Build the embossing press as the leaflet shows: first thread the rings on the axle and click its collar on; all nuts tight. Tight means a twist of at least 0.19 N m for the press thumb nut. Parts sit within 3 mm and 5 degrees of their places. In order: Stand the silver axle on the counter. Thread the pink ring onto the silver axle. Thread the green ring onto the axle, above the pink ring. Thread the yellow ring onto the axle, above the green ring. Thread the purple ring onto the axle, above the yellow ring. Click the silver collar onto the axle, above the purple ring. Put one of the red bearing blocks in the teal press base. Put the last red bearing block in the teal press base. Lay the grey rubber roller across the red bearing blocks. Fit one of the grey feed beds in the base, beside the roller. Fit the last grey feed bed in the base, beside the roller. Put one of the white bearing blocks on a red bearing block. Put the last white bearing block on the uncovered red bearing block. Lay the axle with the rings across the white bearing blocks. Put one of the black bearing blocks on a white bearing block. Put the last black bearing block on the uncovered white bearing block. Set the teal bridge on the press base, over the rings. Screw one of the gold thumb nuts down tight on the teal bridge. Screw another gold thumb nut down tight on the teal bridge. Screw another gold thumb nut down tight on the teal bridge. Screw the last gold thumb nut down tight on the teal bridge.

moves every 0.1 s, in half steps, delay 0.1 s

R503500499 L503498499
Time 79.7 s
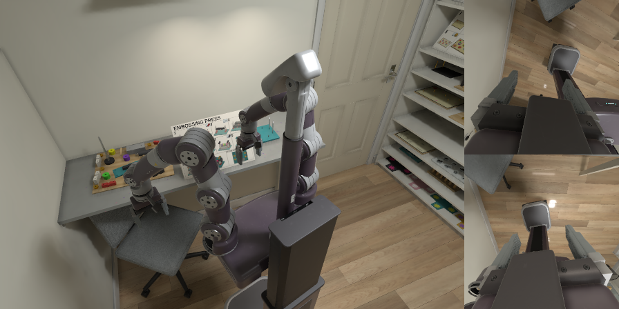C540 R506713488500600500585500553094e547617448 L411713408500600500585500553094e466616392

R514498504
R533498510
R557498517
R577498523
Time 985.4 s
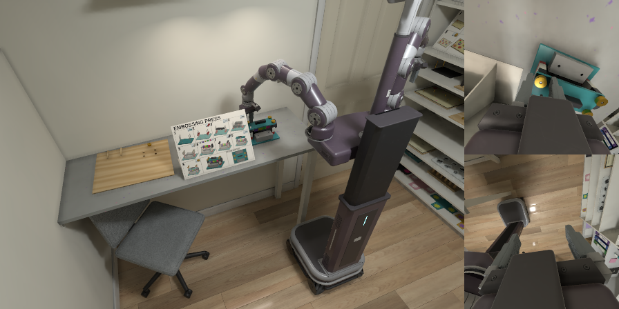C540 R731693613500600500594500534094e693602566 L509746611499600501583500555035e544644570

L499498496500416500500
L499498496502404501500
L501498498502400501500
L501498498501402498500
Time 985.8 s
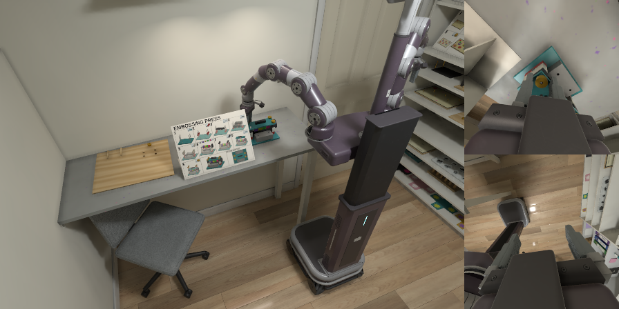C540 R731693613501600500594499534094e693602566 L509746610499600500533500594035e545644570

L501498498503402499500
L501500498502402501500
L501498498500400500500
L501498498500402500500
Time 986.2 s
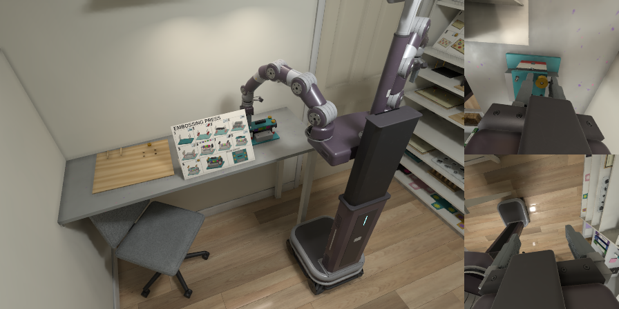C540 R731693613501600500594499534094e693602566 L509746611499600500459499591035e544644570

L501498498502402501500
L501498498502402501500
L501498498503400499500
L501498498503400499500
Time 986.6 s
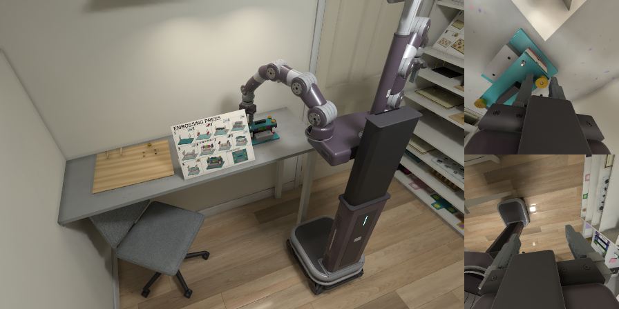C540 R731693613501600500594499534094e693602566 L509746611499600500408499538035e544644570

L501498498500402500500
L501498498500416500500
L501498498502438501500
L501498496500464500500
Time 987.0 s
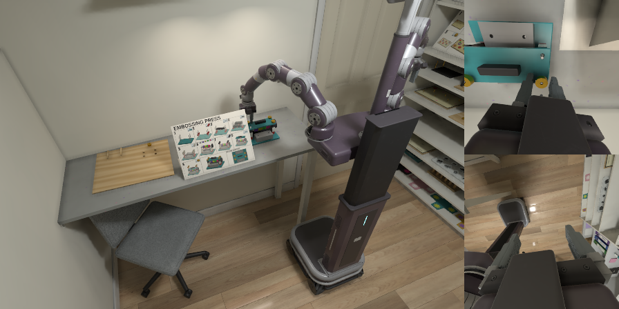C540 R731693613501600500594499534094e693602566 L509746611499600500404499472035e544644570

L501498498500486500500
hold
hold
L501498498500502500496
hold
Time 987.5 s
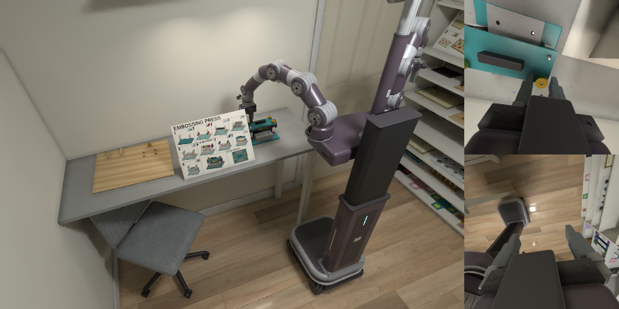C540 R731693613501600500594499534094e693602566 L509746611499600500408499461035e544644570

hold
L501498496500500500496
hold
L501498498500500500496
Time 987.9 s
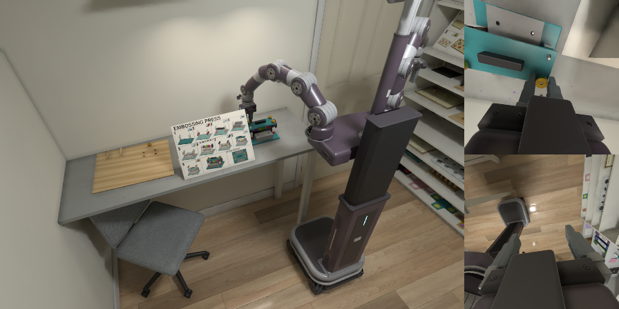C540 R731693613501600500594499534094e693602566 L509746610499600500408499461027e544644570

hold
L501498498500500500496
hold
L501498498500500500496
hold
L503498499500508500500
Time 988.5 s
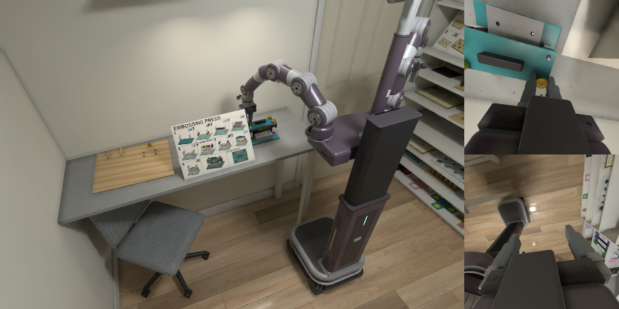C540 R731693613501600500594499534094e693602566 L509746610499600500408499461023e544644570

L503498499500520500500
L503498499500534500500
L503498499500546500500
L503498499500550500500
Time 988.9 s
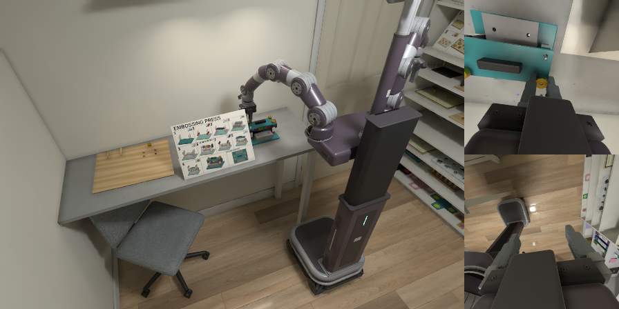C540 R731693613501600500594499534094e693602566 L509746610499600500402499480023e544644570

L503498499500552500500
L503498499500554500500
L503498499500554500500
L503498499500554500500
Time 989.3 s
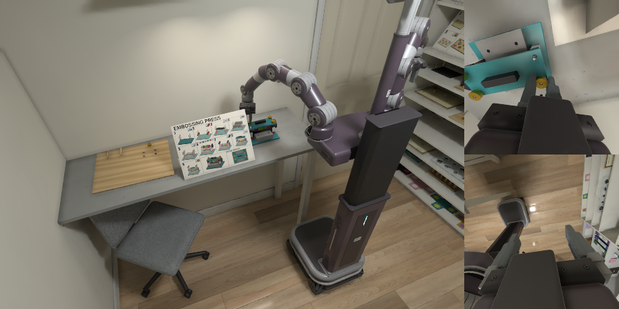C540 R731693613501600500594499534094e693602566 L509746610499600500402499520023e544644570

L503498499500554500500
L503498499500552500500
L503498499500552500500
L503498499500554500500
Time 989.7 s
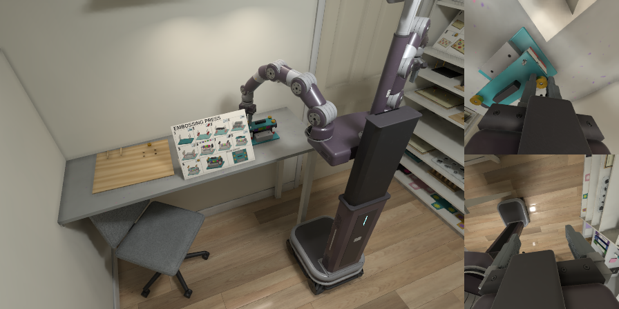C540 R731693613501600500594499534094e693602566 L509746610499600500418499557023e544644570

L503498499500554500500
L503498499500552500500
L503498499500552500500
L504498499500554500500
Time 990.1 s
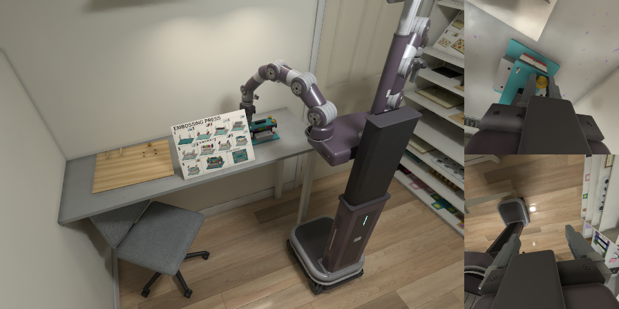C540 R731693613501600500594499534094e693602566 L508746611499600500447499584023e544644570

L505498497500554500500
L503498497500552500500
L503498497498552499506
L503498497498554499500
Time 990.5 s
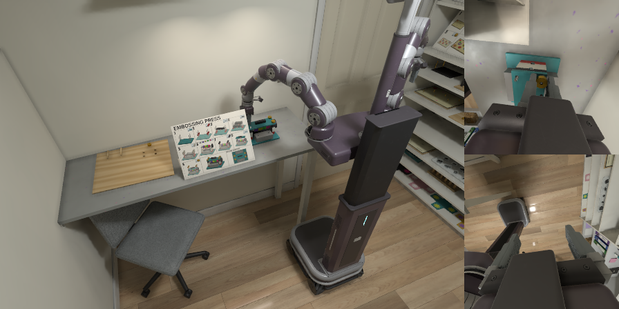C540 R731693613501600500594499534094e693602566 L509746611499600501484499599023e544644570

L503498497498554499500
L503498497500552500500
L503498497500552500500
L503498497498552499500
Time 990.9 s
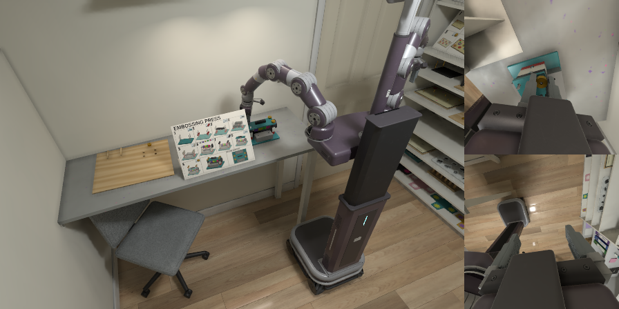C540 R731693613501600500594499534094e693602566 L509746611499600501525499597023e544644570

L503498497498552499500
L503498497499552502500
L503498497499554502500
L503498497498554499500
